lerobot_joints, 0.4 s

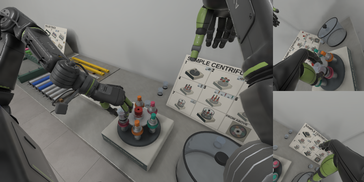R joints 131 34 -84 70 -89 99 -144, 520 -212 422, 0 0 -100, 100 0 0, 96, tips 15 -12 123, 21 106 124, 4 106 125, -13 107 122, -28 104 102. L joints 135 26 -108 131 72 -44 65, 358 -40 189, 25 -5 -97, -57 80 -19, 22, tips 15 -29 123, 25 -65 126, 6 -68 126, -10 -43 56, -22 -42 51. Torso joints 329. Base. Camera 164 -307 550, 57 54 -62, 67 -74 -3
{"right_j1.pos": 131.3, "right_j2.pos": 34.0, "right_j3.pos": -84.4, "right_j4.pos": 69.8, "right_j5.pos": -89.4, "right_j6.pos": 98.8, "right_j7.pos": -144.1, "right_grip.pos": 100, "right_thumb_x.pos": 14.9, "right_thumb_y.pos": -12.0, "right_thumb_z.pos": 123.1, "right_index_x.pos": 21.1, "right_index_y.pos": 105.6, "right_index_z.pos": 124.2, "right_middle_x.pos": 3.9, "right_middle_y.pos": 106.2, "right_middle_z.pos": 125.3, "right_ring_x.pos": -12.5, "right_ring_y.pos": 106.7, "right_ring_z.pos": 121.6, "right_little_x.pos": -28.2, "right_little_y.pos": 104.4, "right_little_z.pos": 102.2, "left_j1.pos": 135.1, "left_j2.pos": 25.9, "left_j3.pos": -108.3, "left_j4.pos": 130.7, "left_j5.pos": 72.4, "left_j6.pos": -44.5, "left_j7.pos": 65.1, "left_grip.pos": 23, "left_thumb_x.pos": 15.1, "left_thumb_y.pos": -29.3, "left_thumb_z.pos": 123.1, "left_index_x.pos": 24.6, "left_index_y.pos": -65.4, "left_index_z.pos": 125.7, "left_middle_x.pos": 5.7, "left_middle_y.pos": -67.8, "left_middle_z.pos": 126.4, "left_ring_x.pos": -10.3, "left_ring_y.pos": -42.6, "left_ring_z.pos": 55.9, "left_little_x.pos": -22.0, "left_little_y.pos": -42.4, "left_little_z.pos": 50.9, "t1.pos": 329.2, "forward.pos": 0.0, "left.pos": 0.0, "turn_left.pos": 0.0}

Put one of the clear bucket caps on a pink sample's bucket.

{"right_j1.pos": 131.2, "right_j2.pos": 34.0, "right_j3.pos": -84.4, "right_j4.pos": 69.9, "right_j5.pos": -89.4, "right_j6.pos": 98.7, "right_j7.pos": -144.0, "right_grip.pos": 100, "right_thumb_x.pos": 14.9, "right_thumb_y.pos": -11.9, "right_thumb_z.pos": 123.1, "right_index_x.pos": 21.1, "right_index_y.pos": 105.6, "right_index_z.pos": 124.2, "right_middle_x.pos": 3.9, "right_middle_y.pos": 106.2, "right_middle_z.pos": 125.3, "right_ring_x.pos": -12.6, "right_ring_y.pos": 106.7, "right_ring_z.pos": 121.6, "right_little_x.pos": -28.2, "right_little_y.pos": 104.3, "right_little_z.pos": 102.2, "left_j1.pos": 133.9, "left_j2.pos": 27.9, "left_j3.pos": -109.0, "left_j4.pos": 129.8, "left_j5.pos": 74.5, "left_j6.pos": -41.6, "left_j7.pos": 63.2, "left_grip.pos": 8, "left_thumb_x.pos": 17.8, "left_thumb_y.pos": -61.3, "left_thumb_z.pos": 109.1, "left_index_x.pos": 21.3, "left_index_y.pos": -50.1, "left_index_z.pos": 120.5, "left_middle_x.pos": 5.5, "left_middle_y.pos": -47.5, "left_middle_z.pos": 117.7, "left_ring_x.pos": -10.5, "left_ring_y.pos": -42.9, "left_ring_z.pos": 55.8, "left_little_x.pos": -21.7, "left_little_y.pos": -42.4, "left_little_z.pos": 50.8, "t1.pos": 329.6, "forward.pos": -0.1, "left.pos": 0.0, "turn_left.pos": 0.0}
